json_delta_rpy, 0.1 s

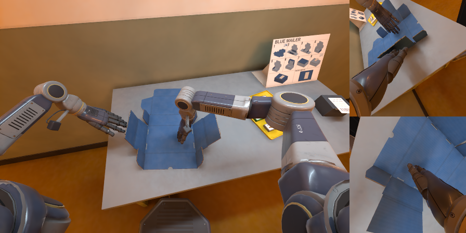R 440 -107 73, -4 -71 -70, 4 70 -71, 30, tips 55 104 74, 27 144 97, 4 155 100, -18 145 98, -39 121 88. L 425 328 124, -2 21 -98, -11 97 21, 32, tips 56 -104 74, 26 -142 99, 4 -161 92, -17 -145 97, -39 -121 88. Base. Head 0 53. Camera 105 1 655, 61 0 -80, 0 -100 0

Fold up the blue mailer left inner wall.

{"right": {"grip": 0.32, "middle": {"middle_x": 0.1, "middle_y": 1.1, "middle_z": -3.0}}, "left": {"position": {"x": 1.0, "y": -21.4, "z": 7.5}, "rotation": {"roll": 0.8, "pitch": 0.3, "yaw": 0.0}, "grip": 0.32, "middle": {"middle_x": -0.3, "middle_y": 1.6, "middle_z": 2.9}}}
